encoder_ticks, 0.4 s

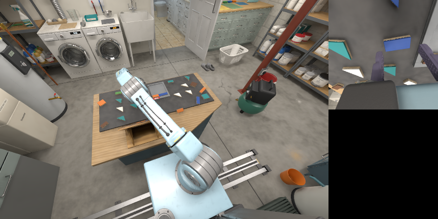R joints -26 72 -24 50 6 73 -21, 724 203 52, 0 0 -100, 11 -99 0, 61. Torso joints 595. Base. Camera 10 161 744, 57 -19 -80, -32 -95 0
1754,2870,1775,2618,2115,2875,1808,61,595,0,0,2048

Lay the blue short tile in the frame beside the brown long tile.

1756,2876,1775,2613,2116,2874,1812,61,595,0,0,2048
